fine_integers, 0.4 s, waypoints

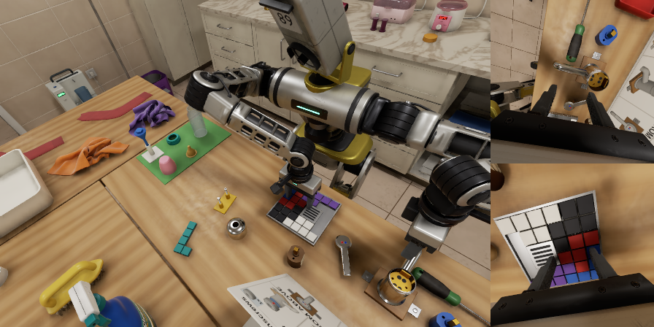R 268 72 28, 0 0 -100, -2 -100 0, 63. L 296 366 157, 0 0 -100, 100 -1 0, 57. Base. Camera 665 299 714, -45 -50 -74, -63 76 -13
26763,7233,2815,-31378,255,31,6327,29628,36552,15706,22339,22057,54,5740,0,0,0

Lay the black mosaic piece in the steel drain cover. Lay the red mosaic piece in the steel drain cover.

26874,7177,3192,-31363,65,59,6503,29608,36550,15703,22389,22095,-35,5740,-87,21,8
